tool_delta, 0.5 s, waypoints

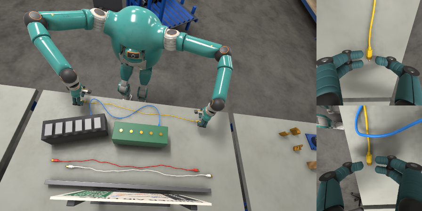R -325 888 452, 0 100 0, -7 0 -100, 23, tips 0 -21 130, 12 19 131, -12 19 130. L 429 887 363, 0 100 1, 12 -1 99, 23, tips 0 21 129, 12 -19 131, -12 -20 131. Base. Camera 924, 15 88 45, 99 -17 0

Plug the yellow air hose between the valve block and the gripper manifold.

R500500538500500500500t500500500i500500500m500500501 L499498539500500500501t500501501i500499500m500500500 B500500500
